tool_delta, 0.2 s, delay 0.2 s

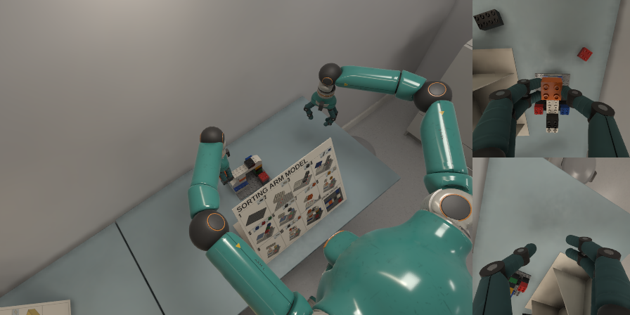R 240 957 727, 0 100 0, 92 0 -40, 46, tips 0 -32 145, 12 31 147, -12 31 146. L -138 959 501, 0 100 0, -52 0 85, 25, tips 0 22 145, 12 -21 146, -12 -20 147. Base. Camera 1932, -8 86 51, 100 9 0

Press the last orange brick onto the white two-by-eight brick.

R500501502500500500499t500500500i500500500m500500500 L435505509499499497485t500473487i500521492m500522491 B500500500
